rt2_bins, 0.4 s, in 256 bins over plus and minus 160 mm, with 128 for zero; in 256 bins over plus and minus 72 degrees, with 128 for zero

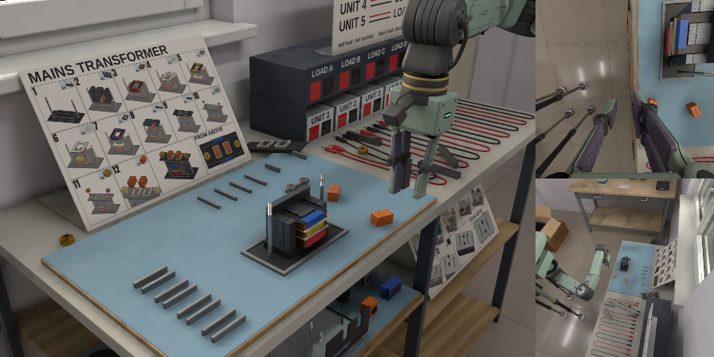R 587 200 132, 1 4 -100, 98 -19 0, 24. Base. Camera 340 949 512, 51 -74 -44, -82 -57 0

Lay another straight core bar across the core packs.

0 137 60 116 139 127 112 92 128 128 128
